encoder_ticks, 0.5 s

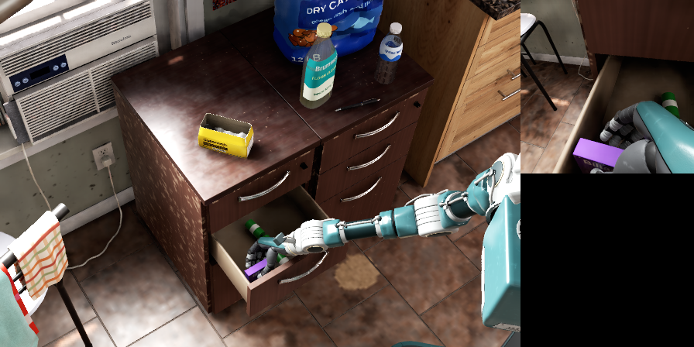R joints 15 19 -22 57 13 -25 78, 593 -201 92, 33 54 -78, 69 -70 -19, 35, tips 15 22 125, 21 73 126, 4 72 125, -12 73 122, -27 74 109. Torso joints 605. Camera 450 763 1855, 9 -59 -80, -98 -18 3
2216,2262,1801,2702,2196,1762,2935,35,15,22,125,21,73,126,4,72,125,-12,73,122,-27,74,109,605

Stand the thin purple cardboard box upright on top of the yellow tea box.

2210,2260,1805,2709,2189,1760,2938,5,15,33,125,21,61,126,4,61,126,-12,63,122,-27,63,109,605
